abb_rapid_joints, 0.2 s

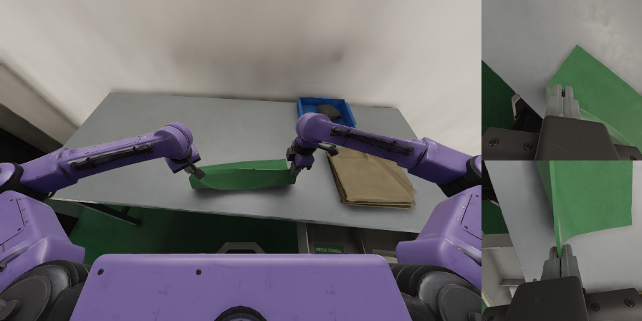R joints 92 58 81 118 -54 -105 3, 415 -202 919, -12 -1 -99, 99 0 -12, 6. L joints 82 58 92 129 -70 -113 142, 419 194 933, 16 11 -98, 56 -83 0, 3. Torso joints 753. Base. Head 0 57. Camera 121 0 1455, 54 0 -84, 0 -100 0
T_ROB_R: MoveAbsJ [91.6,57.6,81.2,117.9,-53.8,-105.0,3.2], vmax, fine, tool0;
T_ROB_R: g_MoveTo 6.2;
T_ROB_L: MoveAbsJ [82.3,58.3,92.3,129.0,-69.8,-112.7,141.7], vmax, fine, tool0;
T_ROB_L: g_MoveTo 3.1;
Set_torso [752.8];
Set_base [0.0,0.0,0.0];
Set_head [0.0,57.3];

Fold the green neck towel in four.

T_ROB_R: MoveAbsJ [89.9,52.1,80.3,107.9,-49.6,-106.7,-2.2], vmax, fine, tool0;
T_ROB_R: g_MoveTo 0.0;
T_ROB_L: MoveAbsJ [80.4,56.3,91.6,125.0,-72.6,-111.1,142.7], vmax, fine, tool0;
T_ROB_L: g_MoveTo 0.6;
